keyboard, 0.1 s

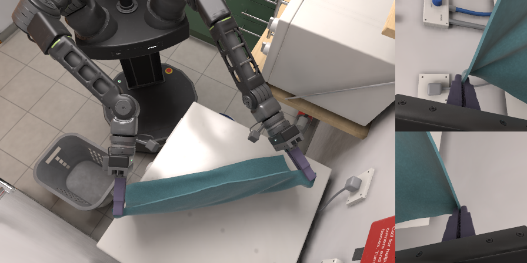R -194 772 155, -7 44 -89, 8 -89 -45, 3. L 315 775 249, 54 29 -79, -6 95 30, 3. Camera 1810, 1 90 44, 100 -1 0

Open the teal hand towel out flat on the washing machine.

R> d2 f4 s9 x1 L> d2 f4 s9 k1 e1 x3
